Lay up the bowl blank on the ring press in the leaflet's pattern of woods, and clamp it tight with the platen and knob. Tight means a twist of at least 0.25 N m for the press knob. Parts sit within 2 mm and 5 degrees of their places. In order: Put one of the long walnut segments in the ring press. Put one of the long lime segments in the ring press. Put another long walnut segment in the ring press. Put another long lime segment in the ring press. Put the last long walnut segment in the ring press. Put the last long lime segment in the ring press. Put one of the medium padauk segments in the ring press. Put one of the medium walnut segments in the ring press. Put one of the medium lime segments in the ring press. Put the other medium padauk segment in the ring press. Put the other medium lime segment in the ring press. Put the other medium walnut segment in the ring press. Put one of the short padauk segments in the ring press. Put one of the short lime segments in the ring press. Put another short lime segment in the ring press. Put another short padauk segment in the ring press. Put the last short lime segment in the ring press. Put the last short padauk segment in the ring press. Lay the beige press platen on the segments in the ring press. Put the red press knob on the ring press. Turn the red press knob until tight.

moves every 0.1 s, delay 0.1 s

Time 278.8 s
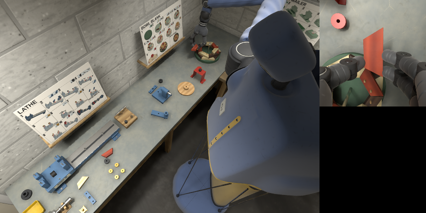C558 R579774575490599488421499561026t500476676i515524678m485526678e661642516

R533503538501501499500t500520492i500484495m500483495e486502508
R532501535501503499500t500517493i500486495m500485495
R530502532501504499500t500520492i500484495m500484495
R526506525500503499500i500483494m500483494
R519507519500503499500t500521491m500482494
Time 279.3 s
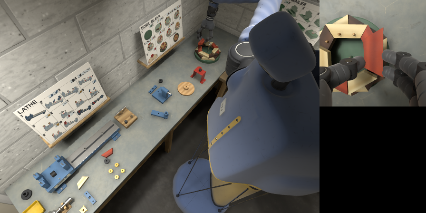C558 R598777597490599488424500565026t500476676i515524678m485526678e654642520

R509512509
R503516501t500519493i500485495m500484495
R501514497501500500500t500521491i500483494m500482494
R501510497
R500504498t500519493i500484495m500484495
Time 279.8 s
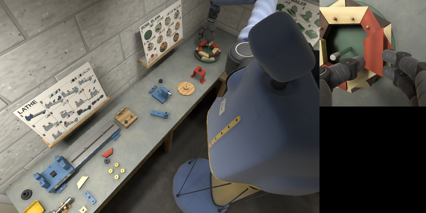C558 R601785599490599488425500566026t500477676i515524678m485526678e652644521

Rt500515495i500488496m500487496
hold
hold
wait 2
R498499498
hold
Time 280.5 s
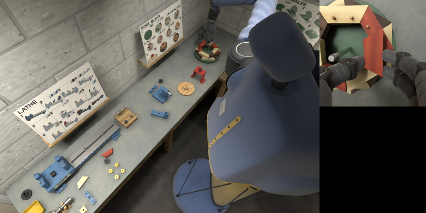C558 R600785599490599488425500566026t500476676i515524678m485526678e652645521

hold
hold
R499500499500499500500
R498501500
R499503500
R500504499
